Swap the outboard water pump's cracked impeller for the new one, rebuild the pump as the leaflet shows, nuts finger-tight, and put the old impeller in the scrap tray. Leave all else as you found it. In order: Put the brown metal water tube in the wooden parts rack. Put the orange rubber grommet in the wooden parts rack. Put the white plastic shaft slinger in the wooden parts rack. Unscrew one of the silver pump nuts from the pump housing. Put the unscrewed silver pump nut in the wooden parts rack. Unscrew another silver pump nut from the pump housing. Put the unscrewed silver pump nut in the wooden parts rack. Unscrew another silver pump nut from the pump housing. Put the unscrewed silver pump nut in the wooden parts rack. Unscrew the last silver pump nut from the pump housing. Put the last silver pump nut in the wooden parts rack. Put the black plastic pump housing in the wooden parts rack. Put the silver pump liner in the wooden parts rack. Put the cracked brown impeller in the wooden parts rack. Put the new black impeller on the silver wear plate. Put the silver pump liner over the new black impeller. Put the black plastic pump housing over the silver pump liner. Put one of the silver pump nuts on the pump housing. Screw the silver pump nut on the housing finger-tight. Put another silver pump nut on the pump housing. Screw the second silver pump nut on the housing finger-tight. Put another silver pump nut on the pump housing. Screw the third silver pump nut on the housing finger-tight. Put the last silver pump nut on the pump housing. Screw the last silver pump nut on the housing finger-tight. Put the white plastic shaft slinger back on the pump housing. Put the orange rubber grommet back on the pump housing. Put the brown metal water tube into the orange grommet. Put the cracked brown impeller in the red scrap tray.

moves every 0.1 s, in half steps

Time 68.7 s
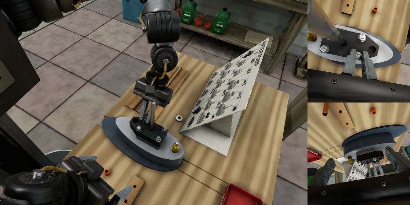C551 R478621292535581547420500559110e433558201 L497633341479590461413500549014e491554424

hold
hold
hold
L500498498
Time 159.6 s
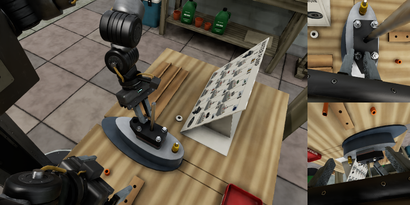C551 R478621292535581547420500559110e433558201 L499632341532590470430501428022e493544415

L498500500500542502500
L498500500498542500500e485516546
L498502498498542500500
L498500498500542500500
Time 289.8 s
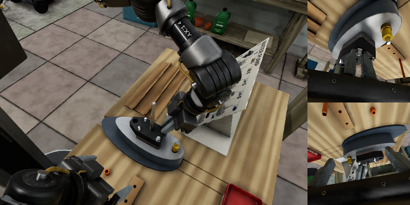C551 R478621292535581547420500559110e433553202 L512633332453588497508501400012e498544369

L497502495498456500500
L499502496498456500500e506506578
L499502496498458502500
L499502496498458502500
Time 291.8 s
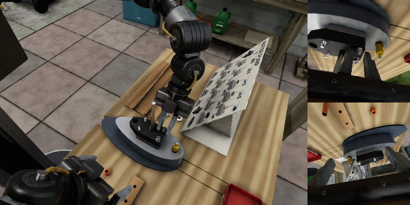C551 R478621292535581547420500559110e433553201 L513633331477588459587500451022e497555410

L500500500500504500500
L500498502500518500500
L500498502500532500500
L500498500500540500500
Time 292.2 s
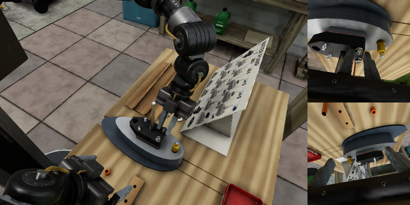C551 R478621292535581547420500559110e433553201 L513633331471588463579500439022e498554407

L500498500500542500500
L500498500500542500500
L498500502500542500500
L497500504500544500500
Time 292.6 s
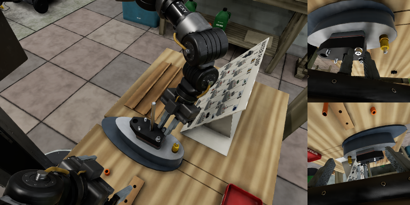C551 R478621292535581547420500559110e433553202 L512633331461588473557500418022e500550396

L499498504502542500500
L500500502502542500500
L500500500500542498500
L498502502500542498500
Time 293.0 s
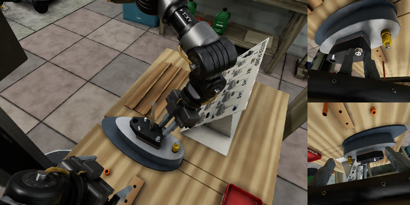C551 R478621292535581547420500559110e433553202 L512633332455588485531500405022e500547382

L500500502500542500500
L498500502500542500500
L498500502500542500500
L498500502502542500500
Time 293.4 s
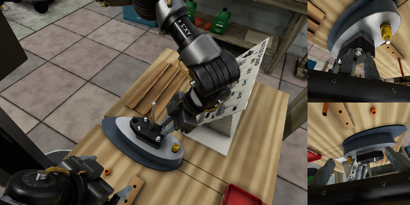C551 R478621292535581547420500559110e433553202 L512633332453588499501500400022e498544369

L500500502502542500500
L500500500500542498500
L500500502500542498500
L499500504500544500500
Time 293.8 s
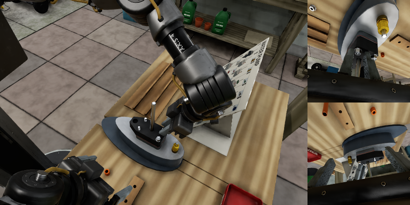C551 R478621292535581547420500559110e433553202 L512633332455588513472500404022e495542356

L502500502500542500500
L502500502500542500500
L500498502500542500500
L500498502500542500500
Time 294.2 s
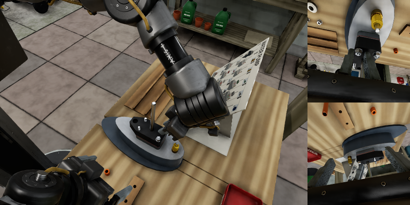C551 R478621292535581547420500559110e433553202 L512633333461588526445499417022e492540348

L500500502500542500500
L500502502500542500500
L500500500502542500500
L502500500500542498500
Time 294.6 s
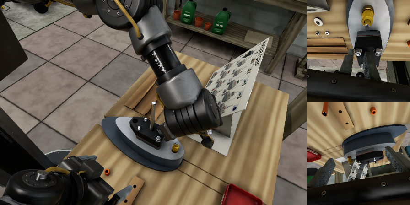C551 R478621292535581547420500559110e433553202 L512633333470588536422500437022e489540343

L502500500500540498500
L500500502500526500500
hold
hold
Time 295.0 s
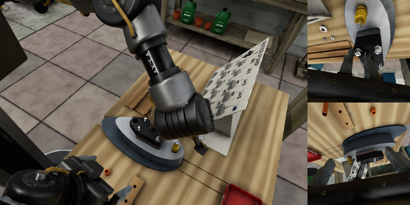C551 R478621292535581547420500559110e433553201 L512633333476588541414500449022e488538341

hold
L500500500500500500478
L500498500
hold
hold
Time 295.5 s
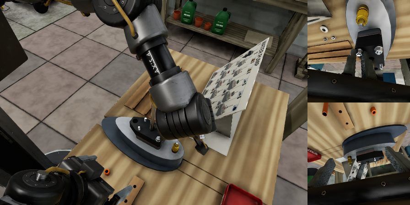C551 R478621292535581547420500559110e433553201 L513633333476588541414500449012e488538341

hold
hold
L496500497500490500500
L496500497500474500500
L494500497500462500500
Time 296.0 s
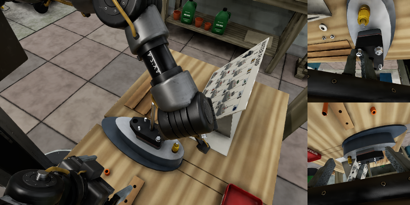C551 R478621292535581547420500559110e433553202 L513633333474588539418500443012e488539342

L494500497500458500500
L494500497500456500500
L494500497500456500500
L496500497500456502500e512506524
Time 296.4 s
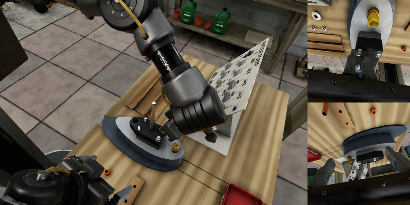C551 R478621292535581547420500559110e433553201 L513633333464588530438501422012e490542345

L496500497498458502500
L496500497498458500500
L494500497500456500500
L494500497500456502500e518502543
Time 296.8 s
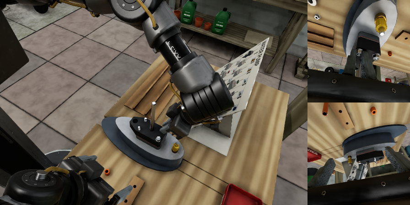C551 R478621292535581547420500559110e433553201 L513633333457589517464501407012e494543353

L494500497500458502500
L496500497500458502500
L496500497500458502500
L497500495500456502500e516504565
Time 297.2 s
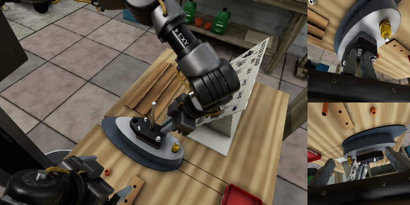C551 R478621292535581547420500559110e433553201 L513633333453588504492501400012e497544362

L497500495500456500500
L497500495498458500500e511502573
L497500495498458502500
L497500495498456502500
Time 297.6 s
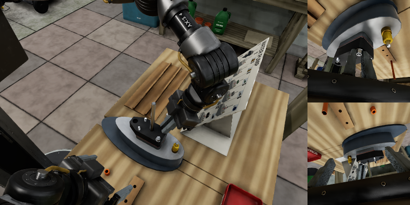C551 R478620292535581547420500559110e433553201 L513633332455589490523500403012e499544377

L497500495500458502500
L497500495500458502500
L497500495500458502500
L497500493498456502500
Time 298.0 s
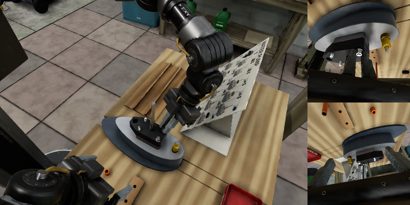C551 R478621292535581547420500559110e433553201 L513633332460589477551500414012e500548390

L497500493498458502500
L499500494498458500500
L499500494498458500500
L499500496498458502500
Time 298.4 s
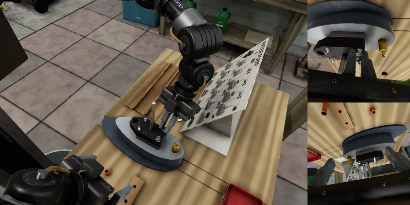C551 R478621292535581547420500559110e433553201 L513633332469589466574500433012e498553403

L499500496498458502500
L499500496500466502500
hold
hold
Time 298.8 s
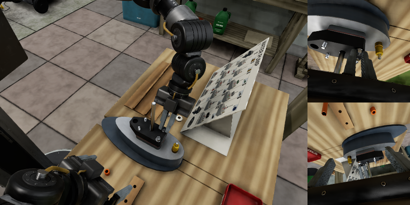C551 R478621292535581547420500559110e433553201 L513633332477588459587500451012e497556410

hold
L499500496498500500515
L499500496498500500510
hold
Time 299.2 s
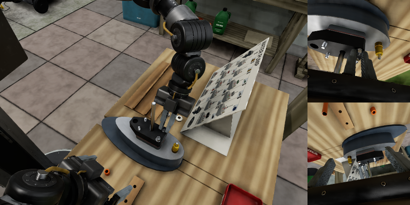C551 R478621292535581547420500559110e433553201 L513633332477588459587500451013e497556410

hold
hold
hold
L498500500500510500500
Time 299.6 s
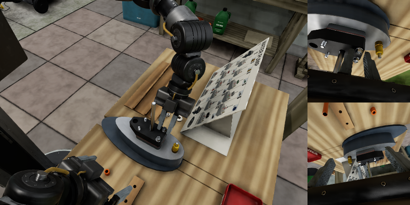C551 R478621292535581547420500559110e433553201 L513633331477588459587500451022e497556410

L498500500500526500500
L498500500500536500500
L498500500502540500500
L498500500502542500500
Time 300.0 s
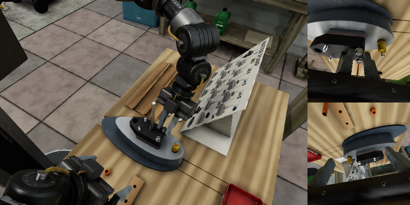C551 R478621292535581547420500559110e433553202 L513633331469588465574500433022e498554403

L498498502500544500500
L497498504500544500500
L498500502500542500500
L500500502500542500500
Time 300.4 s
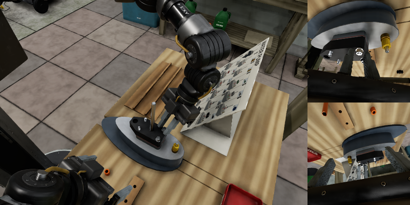C551 R478621292535581547420500559110e433553202 L512633332459588476551500414022e500549391

L500500502500542500500
L500498500500542498500e498466433
L498500502502542498500
L499498504502542498500
